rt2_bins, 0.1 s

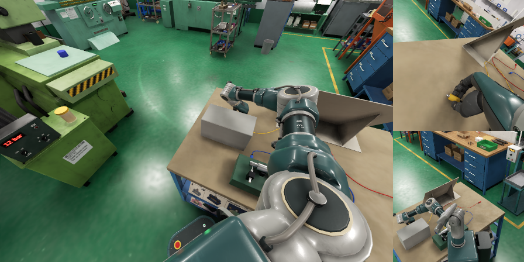R 504 -572 16, 11 -5 -99, -52 -86 -2, 10, tips 15 33 125, 24 57 126, 6 59 125, -10 41 58, -21 40 53. Base. Head -30 52. Camera 118 -43 617, 53 -30 -79, -50 -87 0

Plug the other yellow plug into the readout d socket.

0 128 128 131 128 128 129 255 128 130 127 128 127 128 128 127 127 128 128 128 128 128 128 128 128 128 128 128
